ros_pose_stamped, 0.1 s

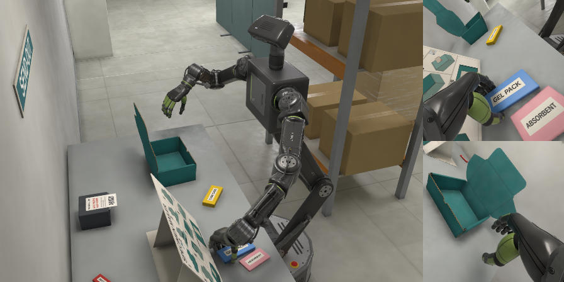R 425 -218 172, 23 -1 -97, 85 49 20, 62, tips 15 9 124, 21 86 126, 4 86 125, -13 86 122, -28 88 109. L 432 549 14, 0 -1 -100, -20 98 -1, 55, tips 15 -8 124, 21 -79 125, 4 -78 125, -13 -77 122, -28 -90 109. Base. Camera 788 1530 1119, -25 -81 -53, -95 30 -1
right_pose: {position: {x: 0.4248, y: -0.2183, z: 0.1720}, orientation: {x: 0.501, y: 0.858, z: 0.055, w: 0.103}}
right_gripper: {position: 0.0620}
right_thumb: {thumb_x: 0.0152, thumb_y: 0.0086, thumb_z: 0.1245}
right_index: {index_x: 0.0210, index_y: 0.0857, index_z: 0.1256}
right_middle: {middle_x: 0.0039, middle_y: 0.0855, middle_z: 0.1253}
right_ring: {ring_x: -0.0126, ring_y: 0.0857, ring_z: 0.1218}
right_little: {little_x: -0.0280, little_y: 0.0881, little_z: 0.1092}
left_pose: {position: {x: 0.4323, y: 0.5492, z: 0.0143}, orientation: {x: -0.102, y: 0.995, z: -0.006, w: 0.000}}
left_gripper: {position: 0.0552}
left_thumb: {thumb_x: 0.0151, thumb_y: -0.0082, thumb_z: 0.1240}
left_index: {index_x: 0.0210, index_y: -0.0788, index_z: 0.1254}
left_middle: {middle_x: 0.0042, middle_y: -0.0781, middle_z: 0.1252}
left_ring: {ring_x: -0.0126, ring_y: -0.0774, ring_z: 0.1217}
left_little: {little_x: -0.0275, little_y: -0.0897, little_z: 0.1090}
base: {forward: 0.0000, left: 0.0000, turn_left: 0.000}

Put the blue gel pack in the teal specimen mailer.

right_pose: {position: {x: 0.4248, y: -0.2182, z: 0.1721}, orientation: {x: 0.501, y: 0.858, z: 0.054, w: 0.103}}
right_thumb: {thumb_x: 0.0152, thumb_y: 0.0085, thumb_z: 0.1245}
right_index: {index_x: 0.0209, index_y: 0.0856, index_z: 0.1257}
right_middle: {middle_x: 0.0039, middle_y: 0.0857, middle_z: 0.1253}
right_little: {little_x: -0.0279, little_y: 0.0881, little_z: 0.1092}
left_pose: {position: {x: 0.4323, y: 0.5491, z: 0.0143}, orientation: {x: -0.104, y: 0.995, z: -0.007, w: 0.000}}
left_gripper: {position: 0.0397}
left_thumb: {thumb_x: 0.0156, thumb_y: -0.0226, thumb_z: 0.1235}
left_index: {index_x: 0.0210, index_y: -0.0734, index_z: 0.1249}
left_middle: {middle_x: 0.0042, middle_y: -0.0766, middle_z: 0.1247}
left_ring: {ring_x: -0.0126, ring_y: -0.0765, ring_z: 0.1217}
left_little: {little_x: -0.0275, little_y: -0.0904, little_z: 0.1089}
base: {forward: -0.0001, left: -0.0001, turn_left: 0.000}
